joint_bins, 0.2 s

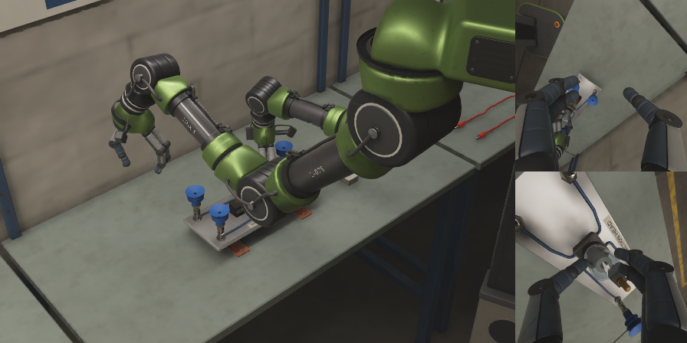R joints 10 19 71 -13 -77 -134, 568 -291 120, -21 31 -93, -54 76 37, 37, tips 0 -28 145, 12 27 147, -12 26 146. L joints -18 37 80 -16 -84 -155, 691 54 350, -7 -1 -100, 98 17 -7, 64, tips 0 41 145, 12 -40 146, -12 -40 146. Torso joints 795. Base. Camera -142 1070 1284, 38 -70 -60, -89 -46 -2

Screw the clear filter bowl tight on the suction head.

129 123 135 120 102 209 45 128 128 128 128 128 128 128 128 128 128 128 128 128 128 128 130 128 128 128 128 128 128 128 128 128 128 128 128 128
